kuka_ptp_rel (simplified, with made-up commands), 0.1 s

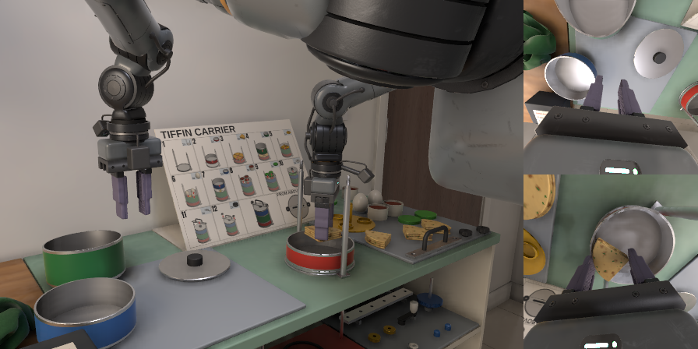R joints 92 30 -115 82 -67 5 106, 544 -214 62, 0 0 -100, -59 80 0, 60. L joints 107 20 -125 73 -66 24 -38, 600 200 170, 0 0 -100, 0 -100 0, 30. Torso joints 480. Base. Camera -148 489 414, 77 -59 -23, -60 -80 1

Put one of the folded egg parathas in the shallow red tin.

R: GRIP(74.2)
